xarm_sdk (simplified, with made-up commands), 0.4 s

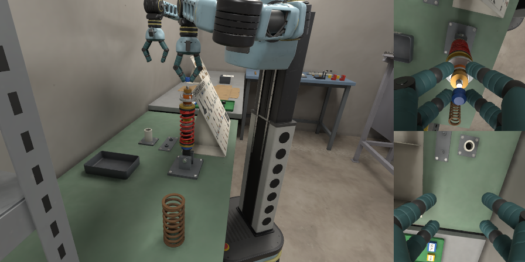R 396 -265 399, 0 0 -100, 94 -33 0, 50, tips 19 -33 131, 19 33 131, -19 33 131, -19 -33 131. L 333 65 370, 0 0 -100, -95 31 0, 12, tips 19 14 131, 19 -14 131, -19 -14 131, -19 14 131. Base. Camera 550 828 511, -29 -87 -40, -95 31 3
right.set_servo_cartesian([396.5, -264.7, 398.9, 179.9, 0.0, 70.8])
right.set_gripper_position(377)
right.move_thumb(18.7, -33.0, 131.2)
right.move_index(18.6, 32.7, 131.1)
right.move_middle(-18.6, 32.9, 130.8)
right.move_ring(-18.6, -32.8, 131.2)
left.set_servo_cartesian([332.9, 65.0, 369.9, -179.9, 0.1, -107.8])
left.set_gripper_position(90)
left.move_thumb(18.7, 14.4, 131.4)
left.move_index(18.6, -13.7, 130.9)
left.move_middle(-18.6, -14.4, 130.8)
left.move_ring(-18.6, 14.2, 130.7)
base.move(0.0, 0.0, 0.0)

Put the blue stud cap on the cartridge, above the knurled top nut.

right.set_servo_cartesian([396.5, -264.7, 398.8, 179.9, 0.0, 70.8])
right.set_gripper_position(381)
right.move_thumb(18.7, -32.7, 130.5)
right.move_index(18.6, 33.1, 131.1)
right.move_middle(-18.6, 32.7, 130.8)
left.set_servo_cartesian([331.7, 63.8, 349.9, -179.9, 0.0, -107.8])
left.set_gripper_position(91)
left.move_thumb(18.7, 14.4, 131.3)
left.move_index(18.6, -13.8, 130.8)
left.move_middle(-18.6, -2.5, 126.8)
left.move_ring(-18.6, 3.4, 126.6)
base.move(0.1, 0.1, 0.0)
